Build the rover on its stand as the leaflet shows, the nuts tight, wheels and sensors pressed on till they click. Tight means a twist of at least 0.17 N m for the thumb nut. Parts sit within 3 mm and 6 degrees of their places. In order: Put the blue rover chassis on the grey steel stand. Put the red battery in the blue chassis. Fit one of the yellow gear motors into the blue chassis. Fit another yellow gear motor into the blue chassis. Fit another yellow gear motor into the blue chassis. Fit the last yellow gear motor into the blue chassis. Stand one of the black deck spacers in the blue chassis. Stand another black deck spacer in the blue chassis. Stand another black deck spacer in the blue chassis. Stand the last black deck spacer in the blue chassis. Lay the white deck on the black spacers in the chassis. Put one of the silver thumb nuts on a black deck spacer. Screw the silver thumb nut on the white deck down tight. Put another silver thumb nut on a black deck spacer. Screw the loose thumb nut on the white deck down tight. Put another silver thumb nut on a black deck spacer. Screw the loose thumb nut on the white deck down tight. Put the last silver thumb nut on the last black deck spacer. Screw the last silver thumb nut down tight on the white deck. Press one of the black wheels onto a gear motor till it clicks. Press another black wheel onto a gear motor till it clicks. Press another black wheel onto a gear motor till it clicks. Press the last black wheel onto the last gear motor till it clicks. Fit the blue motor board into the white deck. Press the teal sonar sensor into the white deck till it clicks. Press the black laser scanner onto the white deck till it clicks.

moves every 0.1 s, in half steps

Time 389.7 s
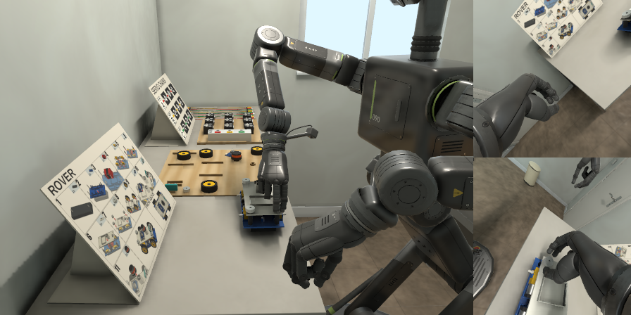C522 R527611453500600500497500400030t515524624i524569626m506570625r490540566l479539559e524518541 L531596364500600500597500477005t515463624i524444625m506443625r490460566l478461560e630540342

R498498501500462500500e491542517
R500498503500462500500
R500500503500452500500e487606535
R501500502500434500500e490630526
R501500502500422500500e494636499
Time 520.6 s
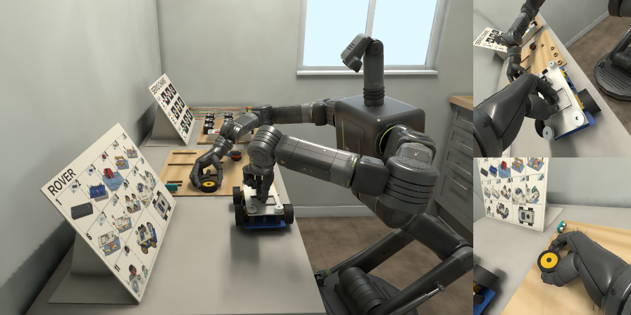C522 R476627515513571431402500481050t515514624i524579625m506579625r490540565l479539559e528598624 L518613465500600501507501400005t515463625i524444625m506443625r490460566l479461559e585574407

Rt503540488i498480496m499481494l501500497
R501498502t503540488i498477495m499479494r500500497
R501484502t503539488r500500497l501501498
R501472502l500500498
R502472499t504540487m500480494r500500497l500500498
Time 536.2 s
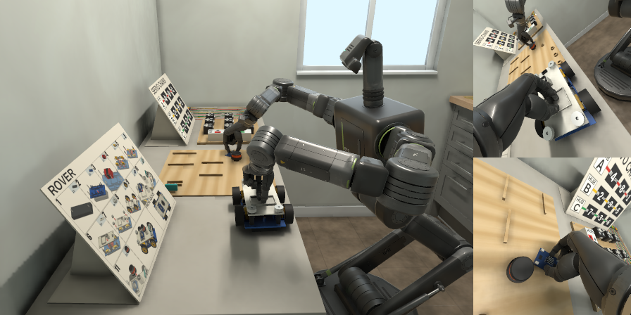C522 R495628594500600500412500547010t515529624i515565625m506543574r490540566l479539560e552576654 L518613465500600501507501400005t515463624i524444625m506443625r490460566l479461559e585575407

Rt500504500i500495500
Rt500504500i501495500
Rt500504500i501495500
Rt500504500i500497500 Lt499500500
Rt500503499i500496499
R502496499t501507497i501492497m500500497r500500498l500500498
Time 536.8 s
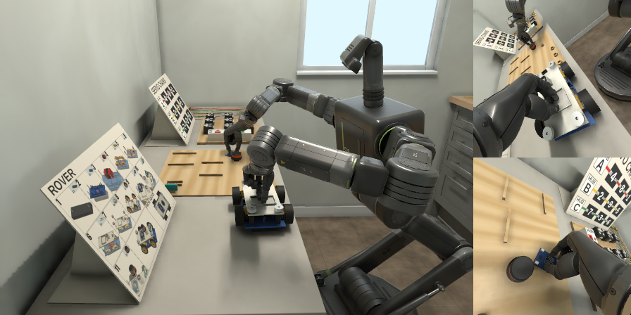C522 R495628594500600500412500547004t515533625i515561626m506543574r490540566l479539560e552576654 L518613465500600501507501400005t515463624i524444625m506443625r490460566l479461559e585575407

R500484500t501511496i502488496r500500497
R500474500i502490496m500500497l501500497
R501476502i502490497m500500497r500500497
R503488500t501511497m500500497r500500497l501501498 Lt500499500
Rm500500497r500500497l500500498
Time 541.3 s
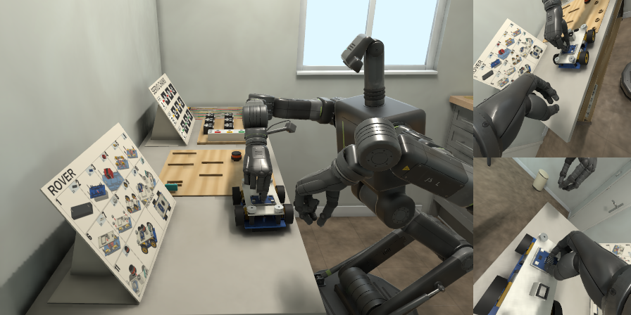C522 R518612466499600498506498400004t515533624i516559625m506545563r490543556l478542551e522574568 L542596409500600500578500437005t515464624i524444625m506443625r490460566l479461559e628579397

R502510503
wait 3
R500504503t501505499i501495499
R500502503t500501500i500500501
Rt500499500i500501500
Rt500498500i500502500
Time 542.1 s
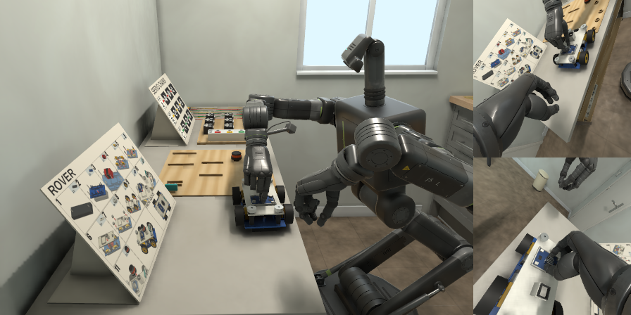C522 R518612466499600498506498400005t515532624i516560626m506545563r490543556l478542551e522574568 L542596409500600500578500437005t515464624i524444625m506443625r490460566l479461559e628579397

Ri500502499
Rt500497500i500503500
Rt500494500i499507500m500499504r500499504l500498503
Rt500492500i499507500r500499503
Rt499492501i498507500m500499508r500498506l501498506
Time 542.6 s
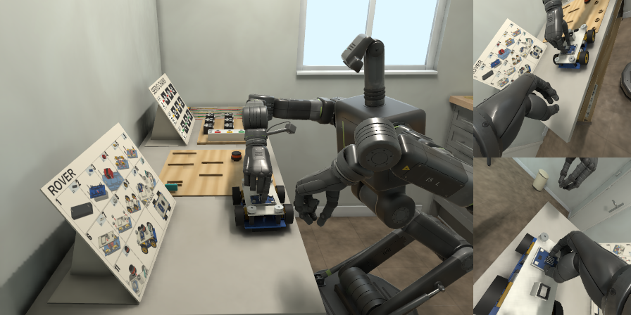C522 R517613466499600498506498400011t516528623i515566625m506544566r490542559l478540553e522575568 L542596409500600500578500437005t515464624i524444625m506443625r490460566l479461559e628579397

Rt499502501i499498501m500500509r500498508l501499507
Ri500498501
Rt500503501i501496501
Rt500504500i501494500
Rt500505500i501493500
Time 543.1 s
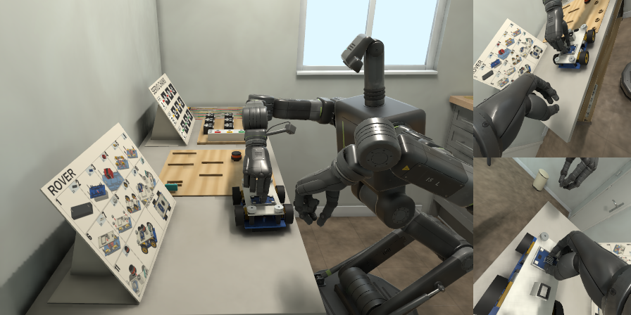C522 R517613466499600498506498400006t515531625i516562626m507544575r490540566l479539560e521575568 L542596409500600500578500437005t515464624i524444625m506443625r490460566l479461559e628579397

Rt500505500i501493500
Rt500502499i500495498
Rt501507498i501492497m500500498r500501498l500500498
Rt501511496i502488495m500500497r500500497
Rt501512496m500500497r500500497l501500497
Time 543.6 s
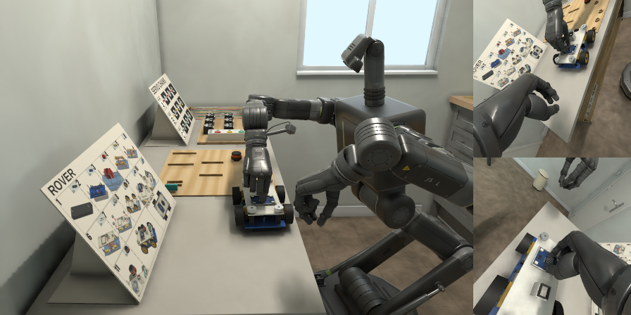C522 R517613466499600498506499400003t515533624i516559626m507544572r490540564l479539558e521575568 L542596409500600500578500437005t515464624i524444625m506443625r490460566l479461559e628579397

Rt501513496i502487496m500500497r500500497
Rt501512496m500500497r500500497l501501498
Rm500500497r500500497l500500498
hold
R502498503m500500497r500500497l500500498
R504498502
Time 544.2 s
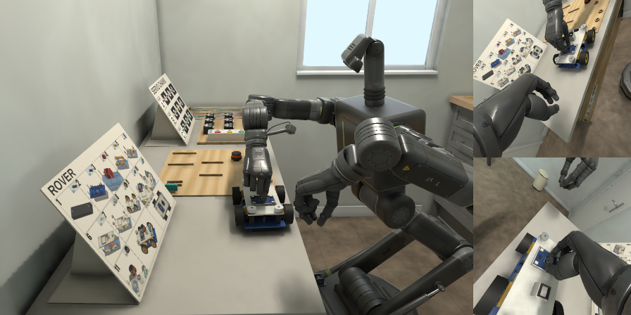C522 R517613466499600498506498400003t515533624i516559626m507544567r490540559l479540554e521575568 L542596409500600500578500437005t515464624i524444625m506443625r490460566l479461559e628579397

Rm500500497r500501497l500501498
hold
Rm500500497l500501498
R504500505r499501499
hold
R502500503
Rt502512497m500501499r500502499l500501499
R501502502
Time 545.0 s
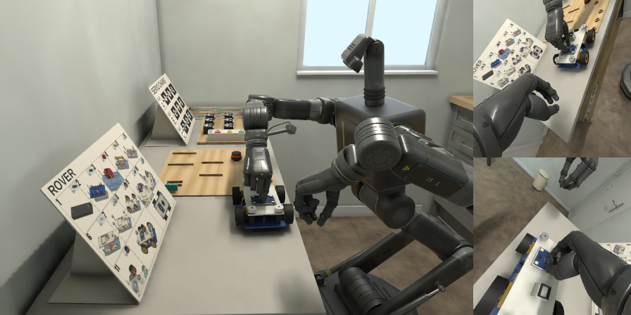C522 R518613466499600498506498400004t515533624i516559626m507545563r490543556l478542551e521575568 L542596409500600500578500437005t515464624i524444625m506443625r490460566l479461559e628579397

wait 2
R502500503t501509497i501491497
R502498503t500503499i500497499
Rt500499500i500501500
Rt500499500i500501500
Rt500498500i500502500
Rt500498500i500502500
Rt500494500i499507500m500500502r500499501l500499501
Rt500493500i499508499m500501504r500499502l501497503
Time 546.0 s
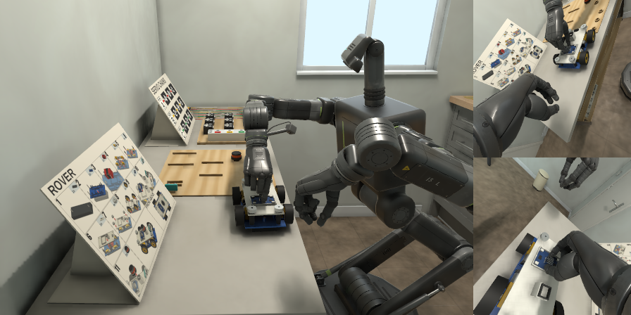C522 R518613466499600498506498400008t514530624i515563626m507545563r490543556l478542551e521575568 L542596409500600500578500437005t515464624i524444625m506443625r490460566l479461559e628579397

Rt501492500i499508499m500499505r500498506l500499504
R500498503t501492501m499498507r500499504l501498504
R500486503t501488501i500510501r500497504l501499505
R500462503500502500500t501480500i500516500m500501503r500499505
R481454515500512500500t500475500i500520500m500500502l500501503
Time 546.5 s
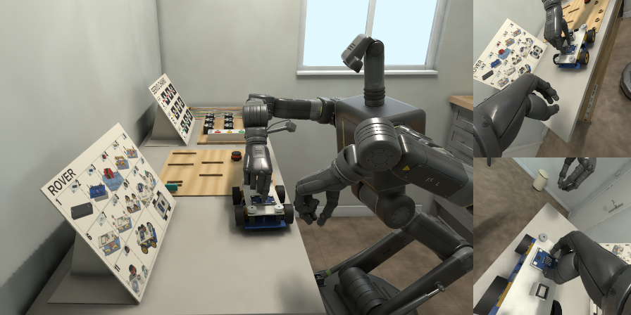C522 R517610466499600498505499400026t516519624i515575625m506544571r490539563l479539558e522573568 L542596409500600500578500437005t515464624i524444625m506443625r490460566l479461559e628579397

R447464536500532500500t500491500i500507500m500500503r500501503l500500502
R413482554500550500500t499502500i500499500e495472549
R394498566500562500500t498504500
R388504568500568500500i500497500
R388510568500574500500
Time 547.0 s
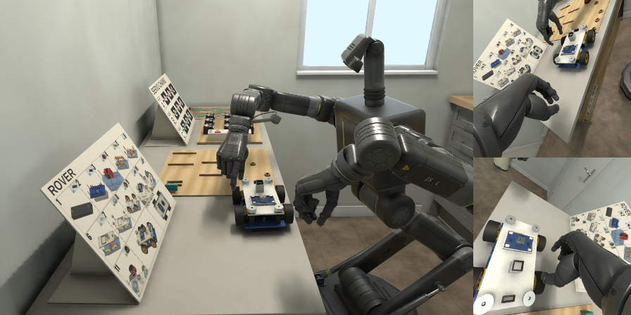C522 R497606478499600499464499407034t515513624i515581625m506544574r490540566l479539559e521568578 L541596410500600500578500437005t515464624i524444625m506443625r490460566l479461559e628579397

R387510567500578500500
R387512567500580500500e503482510
R388514568500578500500e503484498
R387516569501578502500
R388518568500574500500
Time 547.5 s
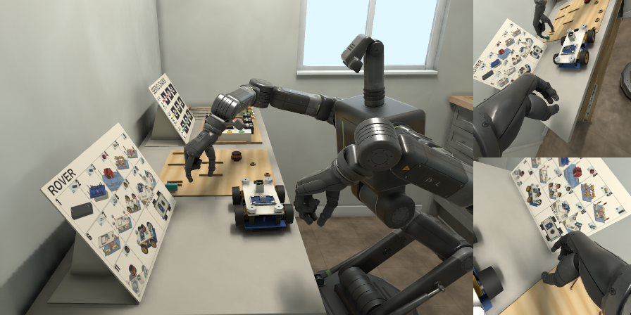C522 R469610495500600499414499449034t515513624i515580625m506544574r490540566l479539559e521564581 L542596409500600500578500437005t515464624i524444625m506443625r490460566l479461559e628580397

R392520566500570500500
R401524561500562500500
R418526551501550502500
R447522533501534502500
R477512516
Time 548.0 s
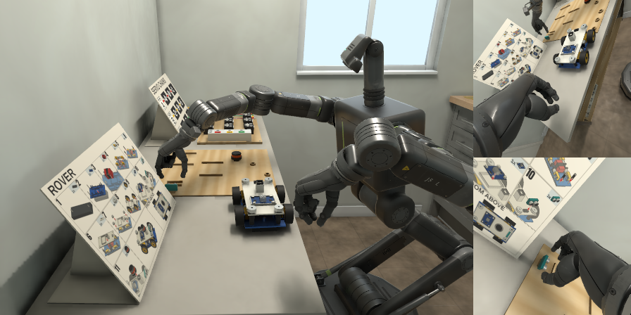C522 R446616508500600499400500495034t515513624i515580625m506544574r490540566l479539559e521569572 L542596409500600500578500437005t515464624i524444625m506443625r490460566l479461559e628580397

hold
hold
R504498502500500500500
R501502502
R503518500500502500500
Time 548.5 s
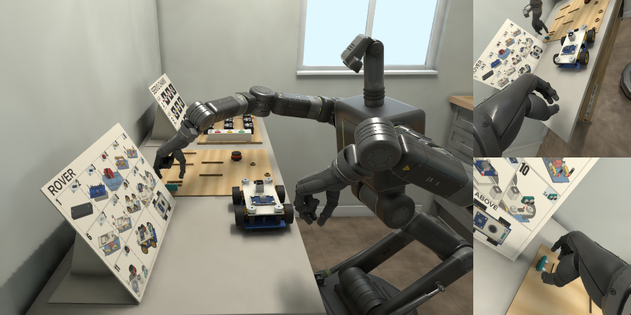C522 R445617508500600500400500497034t515513624i515580625m506544574r490540566l479539559e521570571 L542596409500600500578500437005t515464624i524444625m506443625r490460566l479461559e628580397

R503534500502504499500t501502500i500497500e501514489
R504538502t501504500i500495500e501514492
R504528502t500504500e501512494
R504514502t500504500i500496500e500506497
R501504502t500504500i500496500
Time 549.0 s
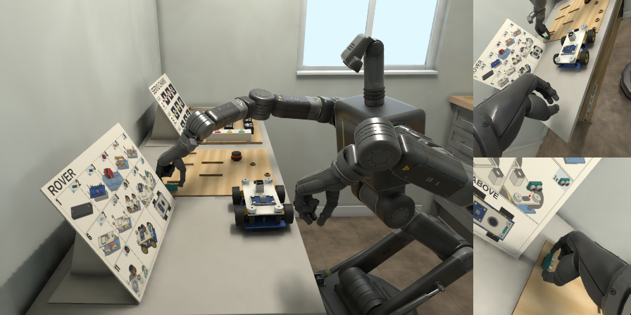C522 R446624508500600501400500499027t515517624i515575625m506544574r490540566l479539559e521572570 L542596409500600500578500437005t515464624i524444625m506443625r490460566l479461559e628579397

Ri500496500
Rt500504500i500496500
Ri500496500
Rt500511498i501489498m500500499r500500499l500500499
R502498503t502525494i503476493m500500497r500500497l501500497
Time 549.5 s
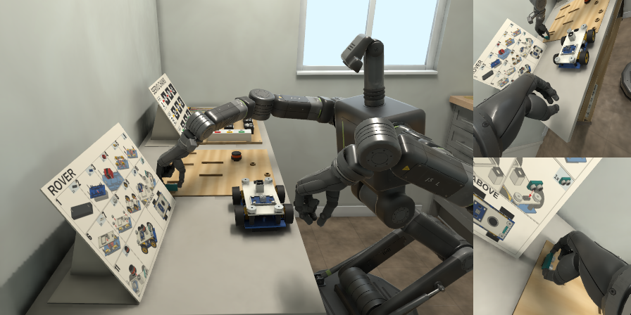C522 R446624508500600501400500499021t515521624i515571625m506544574r490540565l479539559e521573570 L542596409500600500578500437005t515464624i524444625m506443625r490460566l479461559e628579397

R502496503t503535488i505466487
R502484503m500500497r500500497l501501497
R502472503t503536487i505465486m500500497r500500497l501500497
R502476503m500500497l500500498
Ri505465486m500500497r500500497l500500498
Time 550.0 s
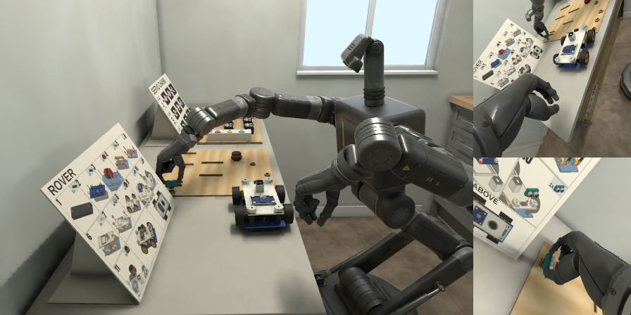C522 R446621508500600501400500499019t513523624i518571625m506544568r490540561l479539555e521571570 L542596409500600500578500437005t515464624i524444625m506443625r490460566l479461559e628579397

hold
R501498502t507535487m500500497r500501497l500501498
hold
R519486498m500500497l500501498
R549466495498498501500r499501499
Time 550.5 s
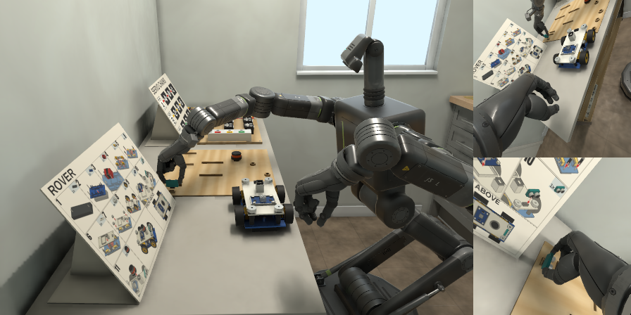C522 R448620507500600501400500499020t517522624i514570625m506544564r490541557l479541552e521571571 L542596409500600500578500437005t515464624i524444625m506443625r490460566l479461559e628579397

R583448489
R612442485500496500500t502536487m500501499r500501499l500501499e506444541
R631446480499496498500e510444533
R638450479e514444525
R640456478499496498500r499501499e515452513
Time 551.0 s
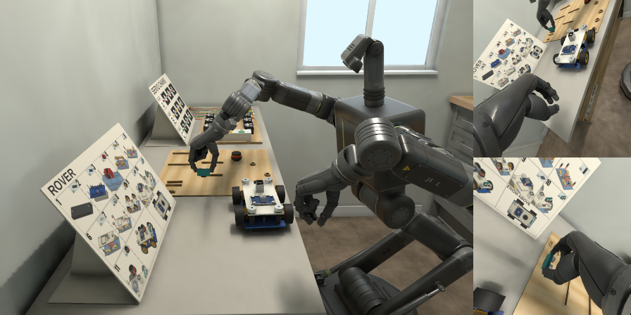C522 R477607503499600499400499496020t516522624i514570625m506545563r490542556l478542551e523557581 L542596409500600500578500437005t515464624i524444625m506443625r490460566l479461559e628580397

R639462477e518454501
R641468477500496497500
R644476477500496497500
R628492480
R603516483502498499500e511486469
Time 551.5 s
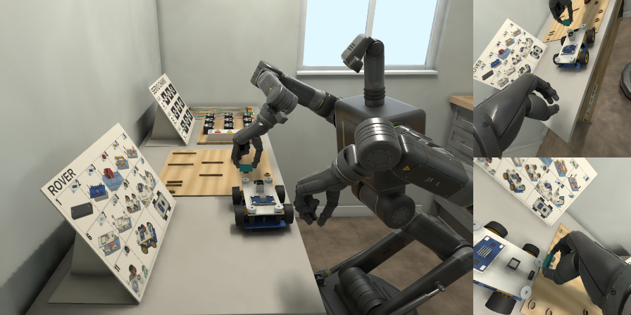C522 R509602497499600499400499493020t516522624i514570625m506545563r489543556l478542551e527548579 L542596409500600500578500437005t515464624i524444625m506443625r490460566l479461559e628579397

R568526490
R533518497t501536487
hold
hold
hold
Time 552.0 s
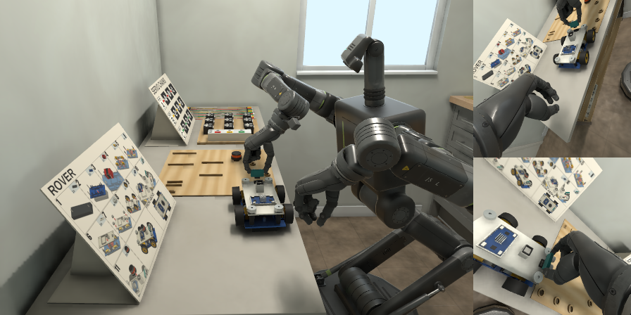C522 R515606496500600500400500493020t515522624i514571625m506545563r489543556l478542551e528548576 L542596410500600500578500437005t515464624i524444625m506443625r490460566l479461559e628579397

hold
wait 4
R502502503
R503508500500498500500
R503508500
R501504502
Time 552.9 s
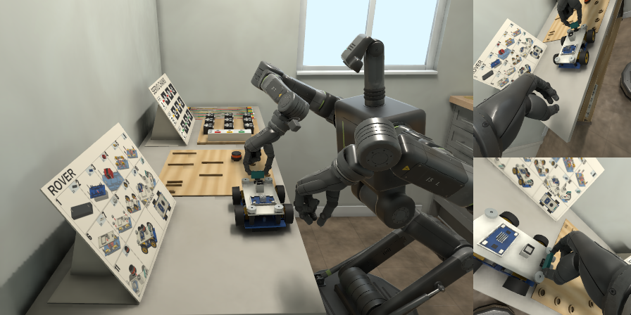C522 R515607495500600500400500492020t514522624i514571625m506545563r489543556l478542551e528549576 L542596409500600500578500437005t515464624i524444625m506443625r490460566l479461559e628579397

R501502502
R501504502
R502506503
R501506504
R500506503
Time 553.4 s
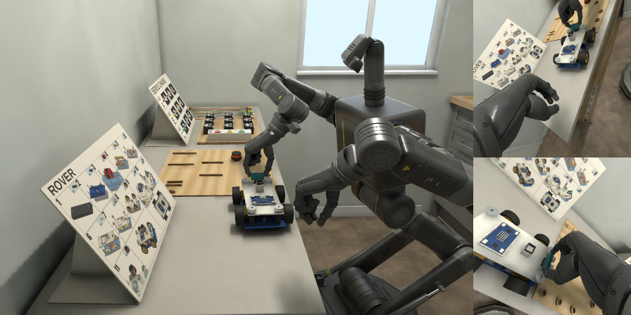C522 R516609495500600500400500492020t514522624i514571625m506545563r489543556l478542551e527549576 L542596409500600500578500437005t515464624i524444625m506443625r490460566l479461559e628579397

R501506502
hold
hold
R502504503
R502508503
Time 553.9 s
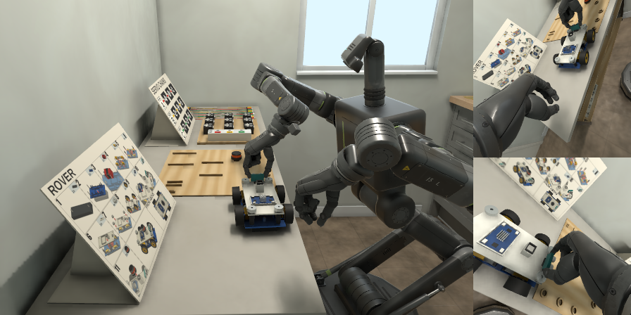C522 R515610495500600500400500492020t514522624i514571625m506545563r489543556l478542551e527550576 L542596409500600500578500437005t515464624i524444625m506443625r490460566l479461559e628579397

R502512503
R502516503
R502518503
R501520502
R501520504
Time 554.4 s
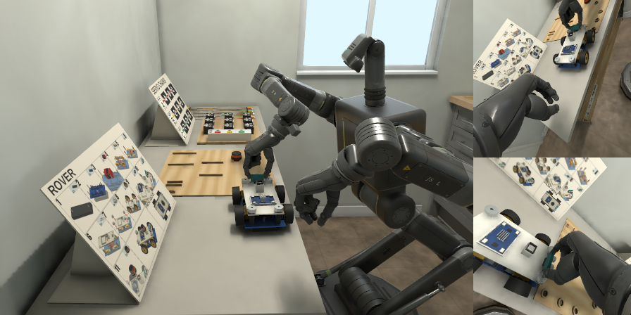C522 R515610495500600499400500492020t514523624i514571625m506545563r489543556l478542551e527550575 L542596410500600500578500437005t515464624i524444625m506443625r490460566l479461559e628579397

R501522504
hold
R502520503
R502512503
R502504503
R501500504
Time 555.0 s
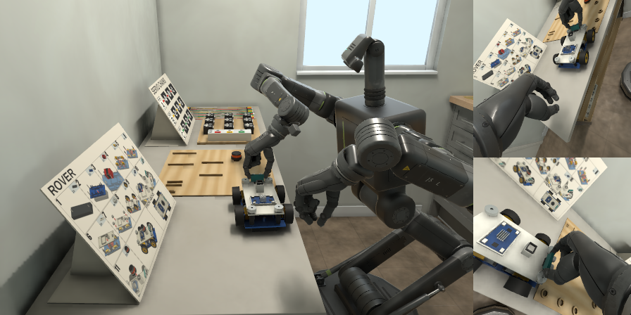C522 R515610495500600500400500492020t514523624i514571625m506545563r489543556l478542551e527551575 L542596409500600500578500437005t515464624i524444625m506443625r490460566l479461559e628579397

R501494504
R502492503
R502492503
R502492503
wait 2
Rt502519495i503482495
R502498503t500499500i500499500
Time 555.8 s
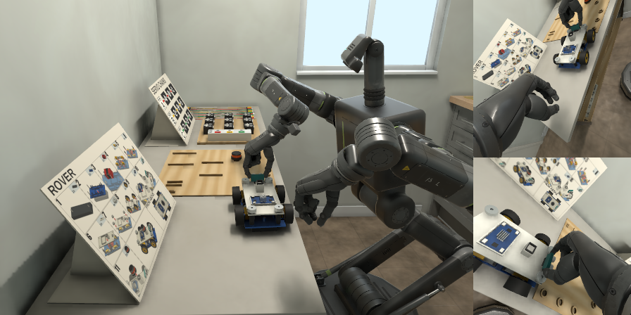C522 R515610495500600500400500492020t514522624i514571625m506545563r489543556l478542551e527550576 L542596409500600500578500437005t515464624i524444625m506443625r490460566l479461559e628579397

Ri500501500
Rt500499500i500501500
Rt500499500i500501500
Rt500498500i500502500
Rt500492500i500508500m500499504r500499504l500499503
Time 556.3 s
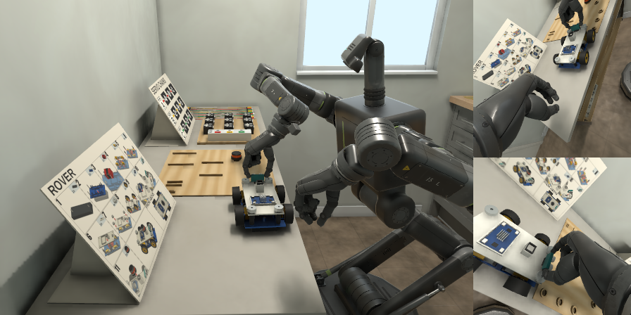C522 R516610495500600500400500492026t514519624i514575625m506545563r489543556l478542551e527550576 L542596409500600500578500437005t515464624i524444625m506443625r490460566l479461559e628579397

Rt501494500m500498507
Ri501504500m500498507r500498507l501498506
Ri501499500m500500506l501499503
R500486503t500495500i500503500m500501504r500500503
R501462504t500490500i500510500m500501503r500500502l500500502e511476504
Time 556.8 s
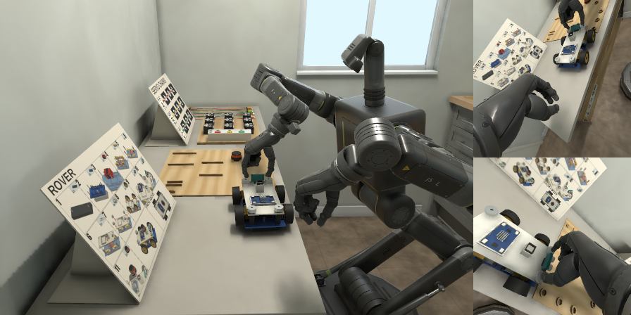C522 R515608495500600500400500492036t515511624i515582625m506544573r490541563l478540556e527550576 L542596409500600500578500437005t515464624i524444625m506443625r490460566l479461559e628579397

R496452528498502501500t500485500i500515500r500500502
R488464567498506501500t500483500i500516500
R481488606500510500500t500487499i500512499r500500502l501500502
R475504625500514500500
R475512631500514500500t500498500e504508613
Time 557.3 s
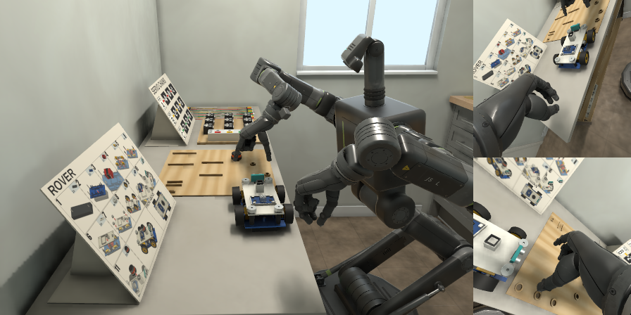C522 R511604516500600499400500499066t515492624i515602625m506544574r490540566l479539559e527547593 L542596410500600500578500437005t515464624i524444625m506443625r490460566l479461559e628579397

R476514630502514499500e511512613
R476514630502516499500e518518615
R475518631502516499500e524526610
R473520629500516500500e533530611
R476522630500516500500e541534612
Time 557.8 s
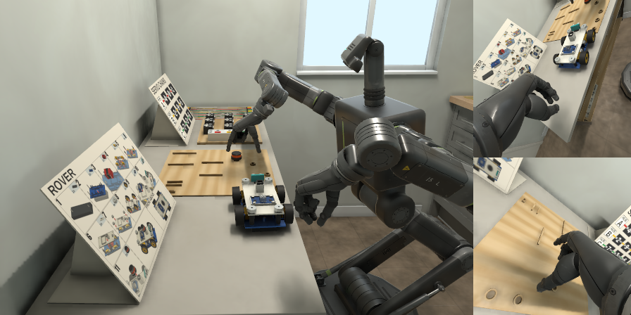C522 R505608548500600499401500513066t515491624i515602624m506544574r490540566l479539559e533552622 L542596410500600500578500437005t515464624i524444625m506443625r490460566l479461559e628579397

R476524630500516500500e547542607
R476526630502514499500e555544601
R478530615502512499500e554544587
R482530597501510502500e549542571
R489522564501506502500e534528544
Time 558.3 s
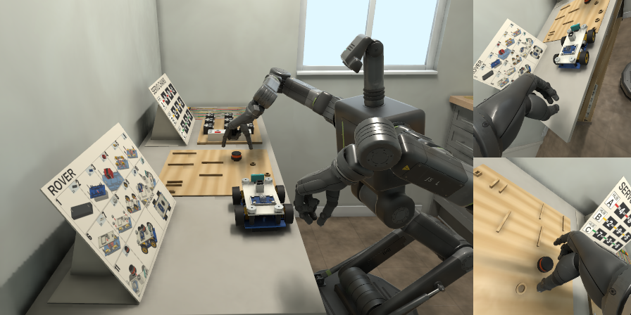C522 R500615574500600499403500522066t515491624i515602624m506544574r490540566l479539559e546563646 L542596410500600500578500437005t515464624i524444625m506443625r490460566l479461559e628580397

R496512531
hold
hold
hold
hold
R502498503i502501500m500500504
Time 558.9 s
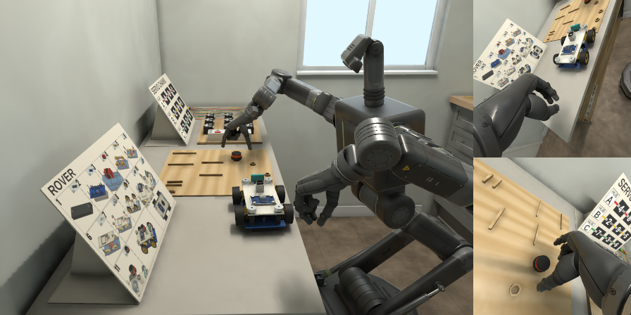C522 R499617578500600500403500523066t515491624i515602624m506544574r490540566l479539559e548565648 L542596409500600500578500437005t515464624i524444625m506443625r490460566l479461559e628580397

Rt500498500i504502500m499505523
Rt500497499i507503500m498528544
Rt500497499i507503500m498554544
Rm499550525
Rm503535506
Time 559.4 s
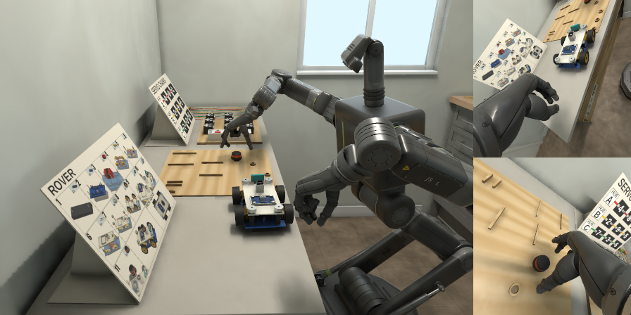C522 R499617578500600500403500523094t515488623i523605624m504591626r490540566l479539559e548565648 L542596410500600500578500437005t515464624i524444625m506443625r490460566l479461559e628580397

Rm502516500
hold
hold
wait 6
R501500502t500507502i500497501m500498500
R501502502t500512502i500492501m500492500
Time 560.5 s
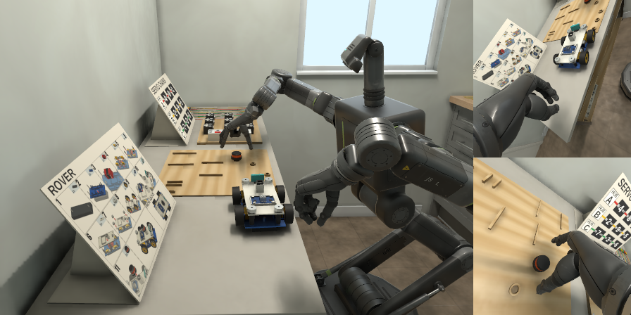C522 R499617578500600500403500523096t515489623i524604625m506606626r490540566l479539559e548565648 L542596410500600500578500437005t515464624i524444625m506443625r490460566l479461559e628580397

Rt500515501i500488501m500488500
R500502500t500511500m500489500
R500502500t500509499i500496498m500489499
R501504502t500504500i500494499m500489500
R503504500t500502500i500501500m501500500
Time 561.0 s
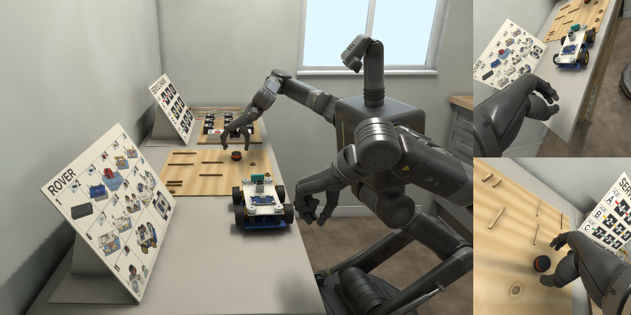C522 R499618578500600500403500523067t515507624i523590626m506588625r490540566l479539559e548565648 L542596410500600500578500437005t515464624i524444625m506443625r490460566l479461559e628580397

Rt500509500i500499500m500499500r500500499l500500499
R501502502t500501500i500499500m500497500l500499500
R501502502t500501500
R501502502i500497500m500496500l500500501
R502504499i500497500
